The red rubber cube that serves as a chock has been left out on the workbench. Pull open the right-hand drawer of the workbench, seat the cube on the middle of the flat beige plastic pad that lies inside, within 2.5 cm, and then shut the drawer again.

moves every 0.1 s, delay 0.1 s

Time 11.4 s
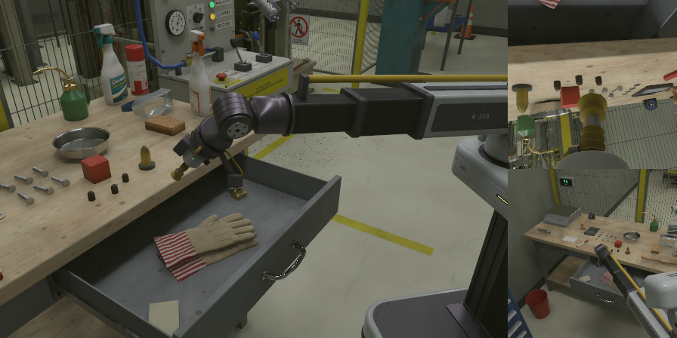C529 R458611443437576516475500403040e512576443

R453491536498491488500
R452493536498491487500
R452495536499491486500
R452497536499491486500
R451498536500491485500
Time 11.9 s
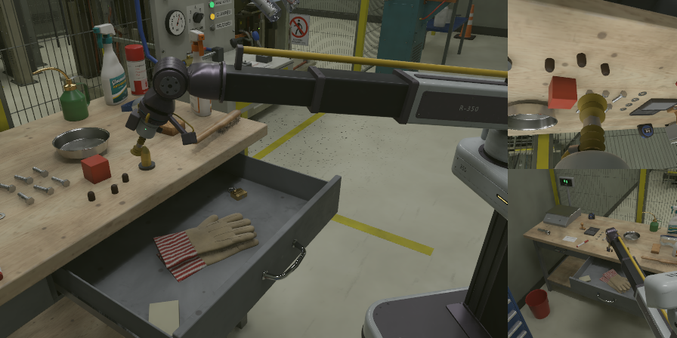C529 R434607461454589504491500400040e481567462

R452501537500492483500
R452505536501492482500
R458512532501493482500
R465521526501495482500
R475526519500497484500
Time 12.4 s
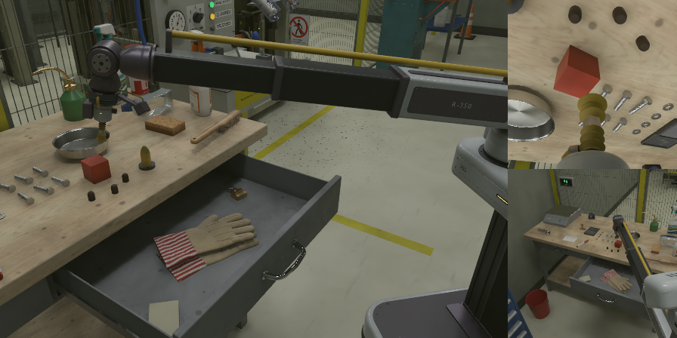C529 R410608478481598500506501400040e444564479

R485526511500498487500
R493518505500499492500
hold
hold
hold
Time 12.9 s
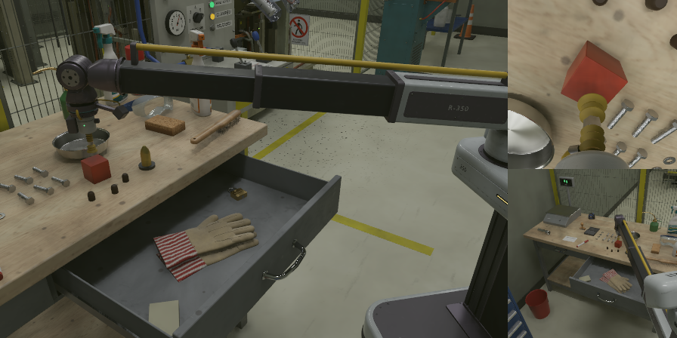C529 R402619484500600500510500400040e427572484

hold
R500501500500500500460
R500502500
R500505500
R500506500
